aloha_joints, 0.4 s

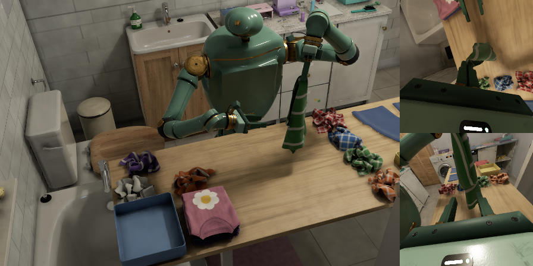R joints 60 39 -31 106 136 -77 -24, 505 -78 252, 1 97 -26, 100 0 5, 45. L joints 116 25 -51 91 146 -138 -1, 513 86 420, 32 -34 -88, -75 48 -46, 2. Torso joints 236. Base. Camera 1736 -585 1243, -77 16 -62, 26 96 -7
[2.029, 0.433, -0.892, 1.595, 2.553, -2.416, -0.019, 0.02, 1.044, 0.685, -0.544, 1.858, 2.368, -1.351, -0.422, 0.41, 0.236, 0.000, 0.000, 0.000]

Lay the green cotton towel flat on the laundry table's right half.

[2.036, 0.421, -0.909, 1.547, 2.554, -2.417, -0.350, 0.00, 1.123, 0.681, -0.601, 1.858, 2.331, -1.378, -0.344, 0.41, 0.237, 0.000, 0.000, 0.000]
